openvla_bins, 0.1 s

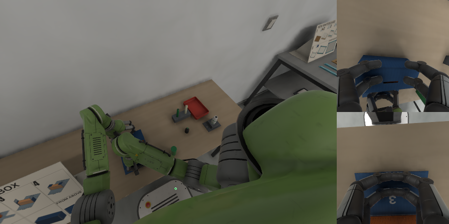R -165 286 710, 3 63 77, -91 34 -24, 0, tips 19 -6 130, 18 4 130, -18 5 130, -18 -5 130. L -232 125 721, 22 43 88, 80 -59 8, 43, tips 18 30 131, 18 -29 130, -18 -29 130, -18 30 130. Base. Camera 748, 0 -56 -83

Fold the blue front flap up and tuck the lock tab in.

128 128 128 136 124 131 1 128 129 127 128 127 127 128 127 127 128 129 127 128 128 128 128 128 128 88 128 128 128 128 128 128 128 128 128 128 128 128 128 128 128
